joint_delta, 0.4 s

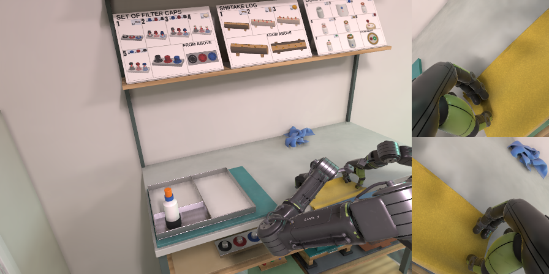R joints 47 36 -60 118 26 -88 59, 472 -110 18, 2 -1 -100, 100 8 2, 31, tips 15 24 124, 23 70 125, 6 70 125, -10 41 66, -21 39 59. L joints 44 35 -57 119 26 -86 54, 469 105 17, 3 0 -100, -99 16 -3, 16, tips 16 -33 124, 23 -65 125, 6 -64 125, -10 -41 64, -21 -39 58. Torso joints 405. Base. Camera -258 694 699, 88 -23 -41, -28 -95 -9

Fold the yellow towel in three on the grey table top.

R497503500509499498502502t500498501i500500500m500500501r500500500l500500500 L497502501509499496504503t500502500i500500500m500500500r500500501l500500501 B500500500
